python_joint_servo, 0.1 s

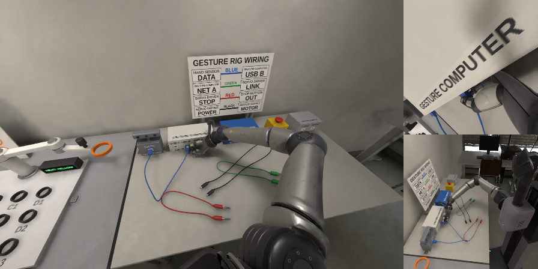R joints 111 69 45 94 148 36 -81, 538 -211 41, 45 89 -9, 2 -11 -99, 7, tips 12 30 104, 19 50 104, 4 48 104, -8 36 47. Torso joints 680. Base. Camera 121 -45 558, 62 -37 -69, -51 -86 0
arm.servo_j([1.941, 1.212, 0.783, 1.643, 2.592, 0.632, -1.406])
arm.gripper.move(0.007)
arm.move_thumb(0.012, 0.030, 0.104)
arm.move_index(0.019, 0.050, 0.104)
arm.move_middle(0.004, 0.048, 0.104)
arm.move_ring(-0.008, 0.036, 0.047)
torso.move(0.680)
base.move(0.000, 0.000, 0.000)

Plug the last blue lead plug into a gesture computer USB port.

arm.servo_j([1.981, 1.188, 0.750, 1.640, 2.537, 0.632, -1.348])
arm.gripper.move(0.000)
arm.move_thumb(0.013, 0.046, 0.097)
arm.move_index(0.019, 0.042, 0.102)
arm.move_middle(0.004, 0.039, 0.100)
